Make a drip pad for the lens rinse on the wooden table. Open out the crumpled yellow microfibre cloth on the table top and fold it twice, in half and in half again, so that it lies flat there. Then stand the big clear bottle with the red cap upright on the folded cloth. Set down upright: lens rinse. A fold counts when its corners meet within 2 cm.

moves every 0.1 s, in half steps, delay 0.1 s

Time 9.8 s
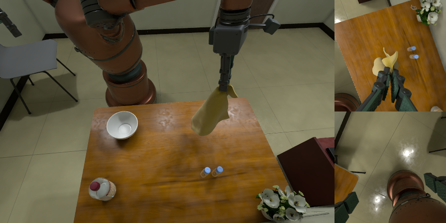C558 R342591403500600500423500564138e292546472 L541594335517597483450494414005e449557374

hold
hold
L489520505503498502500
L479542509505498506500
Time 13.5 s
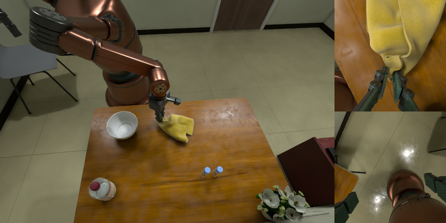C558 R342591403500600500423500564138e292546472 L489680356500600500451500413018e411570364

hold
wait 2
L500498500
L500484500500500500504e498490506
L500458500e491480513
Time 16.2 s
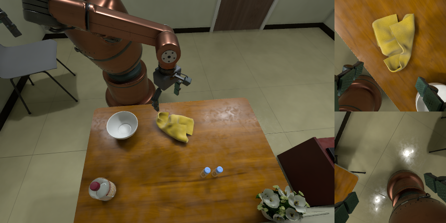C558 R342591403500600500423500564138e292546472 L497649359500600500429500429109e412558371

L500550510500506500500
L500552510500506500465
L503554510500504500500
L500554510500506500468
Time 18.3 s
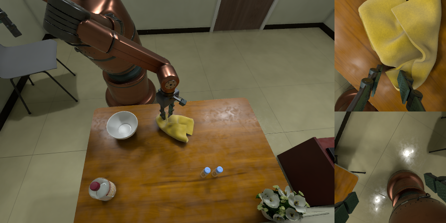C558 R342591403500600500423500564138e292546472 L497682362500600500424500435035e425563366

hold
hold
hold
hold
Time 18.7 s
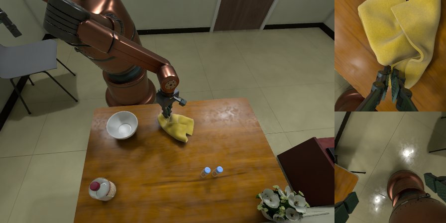C558 R342591403500600500423500564138e292546472 L497682362500600500424500435005e425563366

hold
hold
hold
hold
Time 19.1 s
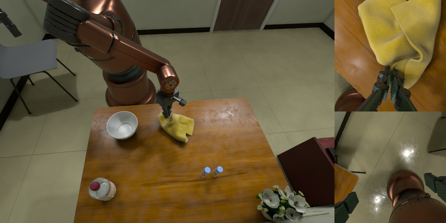C558 R342591403500600500423500564138e292546472 L497682362500600500424500435003e425563366

hold
L500476497
L499448494
L498412489500498500500e458478517
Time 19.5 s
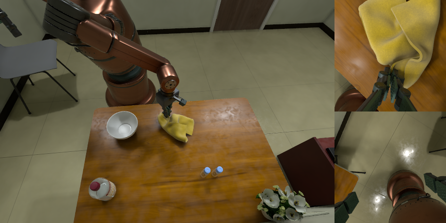C558 R342591403500600500423500564138e292546472 L497680362500600500424500435003e425563366

L496390488e451474521
L496376485e453472525
L495372482502498501500e457476523
L495372477e462478522
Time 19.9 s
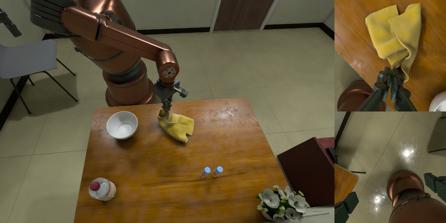C558 R342591403500600500423500564138e292546472 L497662360501600499425500434003e417559370

L492374470502498501500e469482520
L490378461499496502500e475484519
L489382450497496500500e480484518
L486386441491496499500e481482521
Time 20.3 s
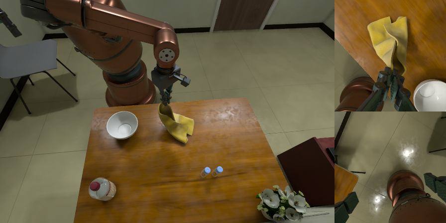C558 R342591403500600500423500564138e292546472 L495638353501600499426500433003e409555374

L484390432488498496500e481482521
L481396426483498496500e482484519
L479400419483498496500e487488515
L478404413483496496500e492490511
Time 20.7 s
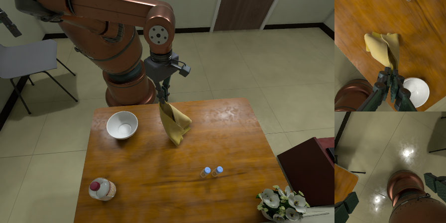C558 R342591403500600500423500564138e292546472 L492619340504600491427497432003e406552377

L479408409483496496500e497492508
L479408409482496495500e501492506
L479410409482498495500e505494503
L477410408481498496500e510494503
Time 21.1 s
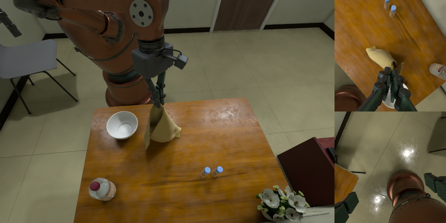C558 R342591403500600500423500564138e292546472 L488603324507598483428493431003e406551378

L477410408483498496500e517496500
L479408409483498496500e523496499
L479410412482498495500e526494498
L481422423483498496500
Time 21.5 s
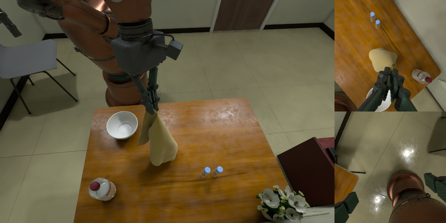C558 R342591403500600500423500564138e292546472 L484588308510596474429489431003e410551378

L483436437485498497500
L490460461
hold
hold
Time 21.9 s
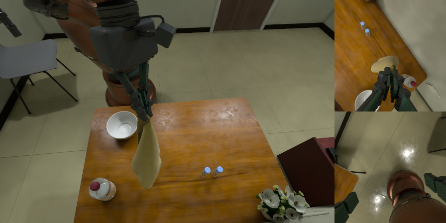C558 R342591403500600500423500564138e292546472 L482580300512594469429486431003e413550377

hold
hold
hold
L513500482495508494500
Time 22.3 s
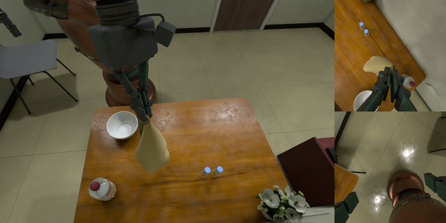C558 R342591403500600500423500564138e292546472 L482579300512594468429486431003e413550377

L525502461489516485500
L537506441483524478500
L542506430478528475500
L546504427478530472500
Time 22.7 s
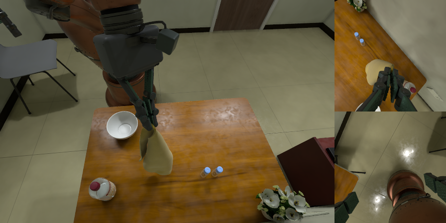C558 R342591403500600500423500564138e292546472 L488581291517590460420489441003e415552375

L544506431478530472500
L539514444485528477500
L529528466494524484500e516504494
L516546502511516495500
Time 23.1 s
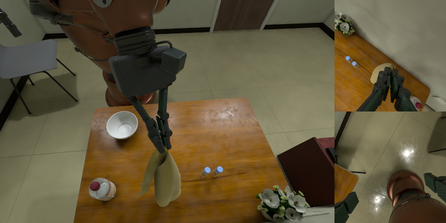C558 R342591403500600500423500564138e292546472 L494583281521583449410496456003e418554373

L504562532524508505500
L493570551532502513500
L490574559536500515500
L489576561538500515500
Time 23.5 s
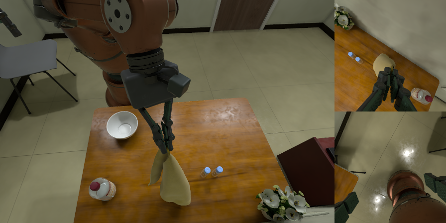C558 R342591403500600500423500564138e292546472 L494595288515591462409498458003e420556372

L491576562538500515500
L492574560538500515500
L490574559537500514500
L491572562532500513500e509518487
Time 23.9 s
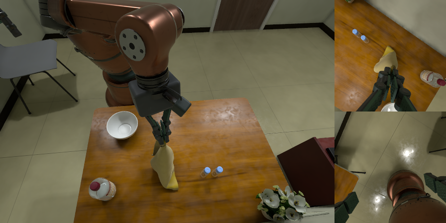C558 R342591403500600500423500564138e292546472 L493608298507598483409499458003e423560368

L489572564526498511500e495514489
L487568567519496508500e475506497
L487566567511494505500
L487566567506494502500
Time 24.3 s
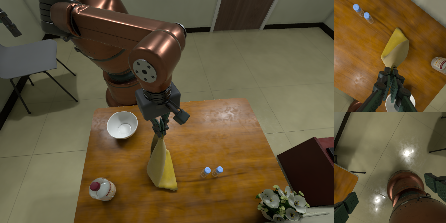C558 R342591403500600500423500564138e292546472 L491619307502600495410500456003e422561367

L486564568504492501500
L488564570504492501500
L488564570504492501500e459502506
L489564568504492501500e467502506
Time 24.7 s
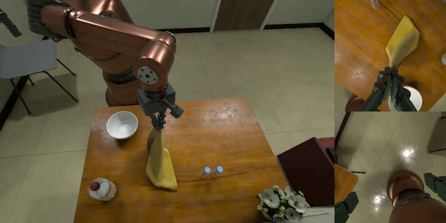C558 R342591403500600500423500564138e292546472 L489631319501600497412500452003e413562368

L487564567504492501500
L487564567503492502500
L486564568503490502500
L488564570503484502500
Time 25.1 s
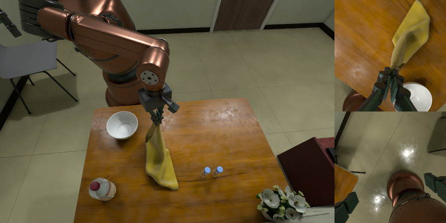C558 R342591403500600500423500564138e292546472 L486644332500600499415499448003e406563369

L488564570503478500500e476510500
L489564568503472500500
L486564568503468500500
L488564570500466500500
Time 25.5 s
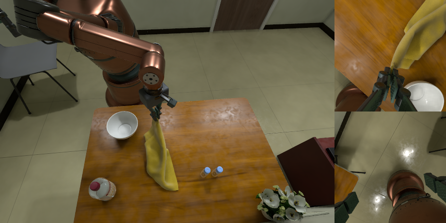C558 R342591403500600500423500564138e292546472 L484655344500600500424500435003e402565369

L486566568500466500500
L488564570500466500500
L488564570500466500500e491520491
L488564570501466498500e496518492
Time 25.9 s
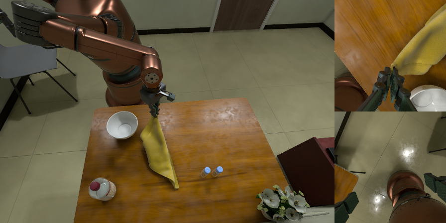C558 R342591403500600500423500564138e292546472 L482666355500600499438499421003e399568368

L487564567503468500500e500518490
L488558562503470500500e503518490
L491552555500474500500e505516489
L493534537500482500500e506512492
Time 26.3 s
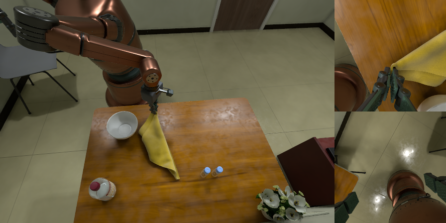C558 R342591403500600500423500564138e292546472 L480677366500600500453500412003e400571366

L498516520e501506496
Le498502499
hold
hold
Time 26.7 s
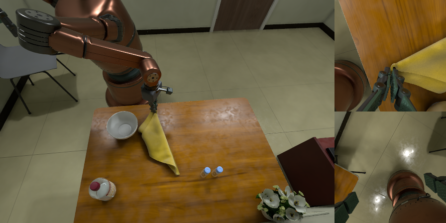C558 R342591403500600500423500564138e292546472 L480679369500600500457500410003e400572365

L500498500500498500500
hold
L500498500500500500523
hold
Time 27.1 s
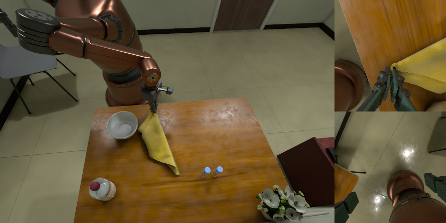C558 R342591403500600500423500564138e292546472 L480679368500600500457500410007e400572365

hold
hold
hold
hold
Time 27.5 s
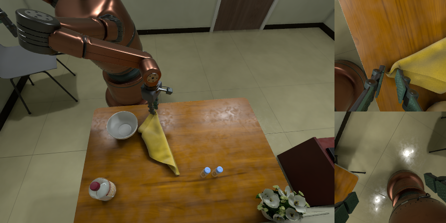C558 R342591403500600500423500564138e292546472 L480679368500600500457500410026e400572365

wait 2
L500486500500500500503
L499464502
L500440497500500500510
L503422492500502500500e484472523
L507418480500506500518e487472522
